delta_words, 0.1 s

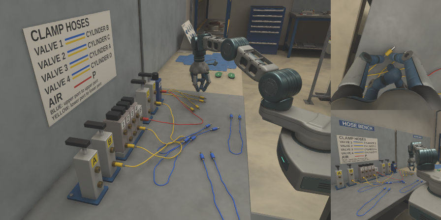R 196 541 1309, 6 100 -5, -56 -1 -83, 17, tips 0 -18 158, 26 0 159, 0 18 158, 23 0 99. Base. Camera 606, 0 46 89, 100 1 0

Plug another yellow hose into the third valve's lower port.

R down 10 away 1 tipaway 0 open 1t500499500i500500500m500500500r500500500 B500500500
